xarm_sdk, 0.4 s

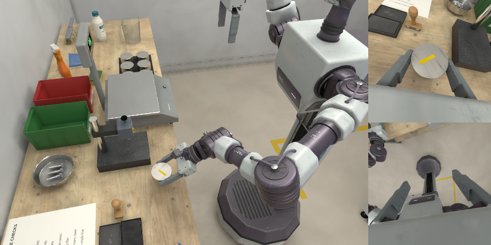R 361 -114 1377, 0 0 -100, 0 -100 0, 104. L 644 152 980, 81 0 -59, 0 -100 0, 75. Camera 661 646 1788, -14 -66 -74, -98 19 1
right.set_servo_cartesian([360.8, -113.9, 1376.9, -180.0, 0.2, 0.0])
right.set_gripper_position(850)
left.set_servo_cartesian([643.5, 152.3, 979.7, 180.0, -53.8, -0.1])
left.set_gripper_position(616)

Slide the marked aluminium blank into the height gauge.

right.set_servo_cartesian([359.9, -113.8, 1377.2, -180.0, 0.1, 0.0])
left.set_servo_cartesian([661.0, 55.0, 979.5, 179.9, -54.0, -0.1])
left.set_gripper_position(538)
